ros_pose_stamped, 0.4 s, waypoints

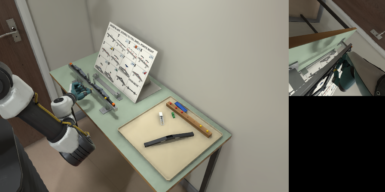R 352 -509 96, 18 -98 -6, 92 19 -34, 0, tips 18 35 106, 19 54 108, 6 43 72, -10 40 64, -20 37 59. Base. Camera -602 -292 916, 64 -36 -68, -49 -87 0
pose: {position: {x: 0.3517, y: -0.5090, z: 0.0962}, orientation: {x: 0.361, y: 0.634, z: -0.522, w: 0.443}}
gripper: {position: 0.0000}
thumb: {thumb_x: 0.0176, thumb_y: 0.0345, thumb_z: 0.1059}
index: {index_x: 0.0194, index_y: 0.0543, index_z: 0.1076}
middle: {middle_x: 0.0065, middle_y: 0.0431, middle_z: 0.0720}
ring: {ring_x: -0.0097, ring_y: 0.0404, ring_z: 0.0643}
little: {little_x: -0.0199, little_y: 0.0369, little_z: 0.0593}
base: {forward: 0.0000, left: 0.0000, turn_left: 0.000}

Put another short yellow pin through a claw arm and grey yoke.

pose: {position: {x: 0.3519, y: -0.5106, z: 0.0954}, orientation: {x: 0.361, y: 0.635, z: -0.520, w: 0.443}}
thumb: {thumb_x: 0.0184, thumb_y: 0.0364, thumb_z: 0.1053}
index: {index_x: 0.0198, index_y: 0.0517, index_z: 0.1061}
middle: {middle_x: 0.0064, middle_y: 0.0430, middle_z: 0.0719}
ring: {ring_x: -0.0098, ring_y: 0.0405, ring_z: 0.0640}
little: {little_x: -0.0193, little_y: 0.0369, little_z: 0.0593}
base: {forward: 0.0001, left: 0.0000, turn_left: 0.000}
